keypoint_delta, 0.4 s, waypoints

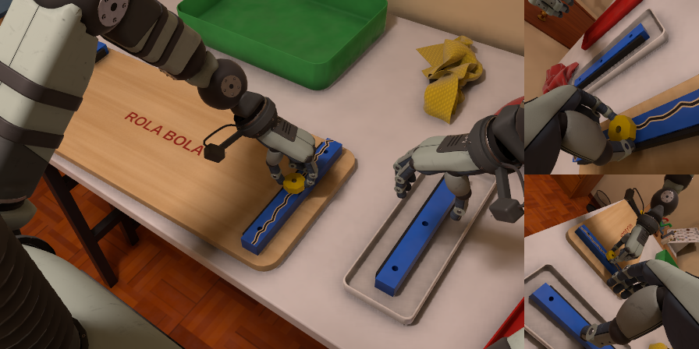R 165 563 440, -1 100 0, -80 -1 60, 58, tips 13 4 105, 18 75 105, 3 75 105, -10 75 102. L -5 664 573, 0 100 0, -98 0 21, 17, tips 12 -19 104, 13 -59 105, 6 -37 53, -8 -36 47. Base. Camera 1485, -6 75 66, 100 8 0

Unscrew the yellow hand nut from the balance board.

R500500500503500497496500502t500499500i500499500m500500500r500499500 L500500500495500501504500500t500504500i500497500m500500500r500500500
